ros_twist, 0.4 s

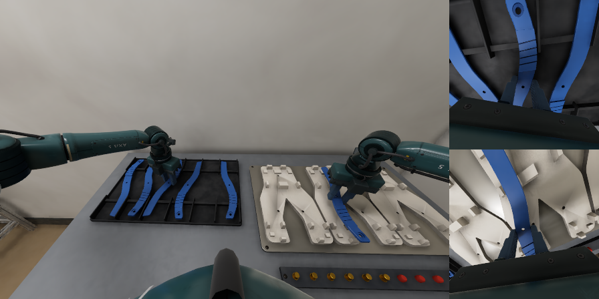R 404 -362 941, 0 0 -100, -32 -95 0, 29. L 514 227 888, 0 1 -100, -37 -93 -1, 29. Base. Camera 115 1 1363, 79 1 -62, 1 -100 0

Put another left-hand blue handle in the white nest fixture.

right_twist: {linear: {x: 0.000, y: 0.000, z: 0.000}, angular: {x: 0.00, y: 0.00, z: 0.00}}
right_gripper: {position: 0.012}
left_twist: {linear: {x: -0.003, y: -0.003, z: 0.100}, angular: {x: 0.00, y: 0.00, z: 0.04}}
left_gripper: {position: 0.012}
cmd_vel: {linear: {x: 0.000, y: 0.000}, angular: {z: 0.000}}
